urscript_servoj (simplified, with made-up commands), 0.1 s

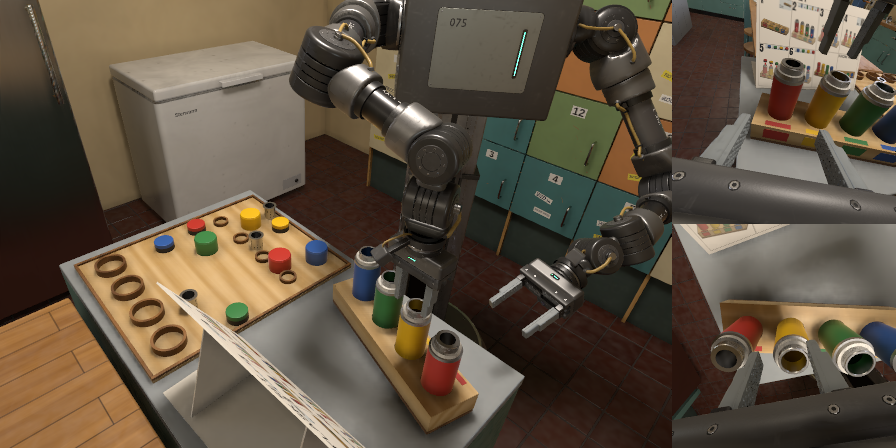R joints 92 11 -112 77 -69 6 18, 578 -120 977, 1 0 -100, -65 -76 -1, 51. L joints 26 34 -51 99 -21 -10 41, 544 71 931, 51 -77 -37, -83 -56 0, 74. Torso joints 855. Base. Camera 1185 -211 1550, -82 -7 -57, -11 99 3
right: servoj([1.5991, 0.1862, -1.9463, 1.3432, -1.2119, 0.1016, 0.3143])
right: rq_move(138)
left: servoj([0.4458, 0.5974, -0.8971, 1.7276, -0.3708, -0.1745, 0.7111])
left: rq_move(83)
set_torso([0.855])
set_base([0.000, 0.000, 0.0000])

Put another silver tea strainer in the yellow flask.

right: servoj([1.6040, 0.3506, -1.9265, 1.5965, -1.2255, 0.0214, 0.3870])
set_base([0.000, 0.000, 0.0003])
